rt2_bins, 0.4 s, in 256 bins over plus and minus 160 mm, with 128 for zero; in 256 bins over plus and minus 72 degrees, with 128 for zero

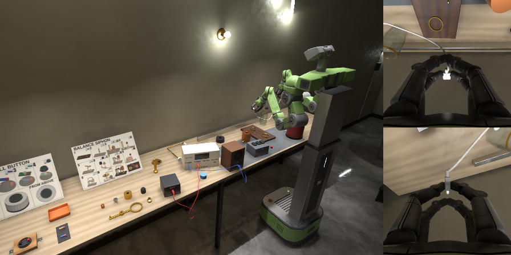R 605 -332 269, 25 -7 -97, 26 97 0, 3, tips 18 -8 146, 18 11 146, -18 5 145, -18 -5 145. L 486 123 252, 53 0 -85, 0 100 0, 0, tips 19 3 147, 18 -5 147, -18 -14 146, -18 13 146. Base. Camera -931 1633 1085, 77 -45 -45, -51 -86 -1

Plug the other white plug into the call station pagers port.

0 128 128 128 128 128 128 255 128 128 128 128 128 128 128 128 128 128 128 128 128 128 128 128 128 128 255 128 128 128 128 128 128 128 128 128 128 128 128 127 129 128
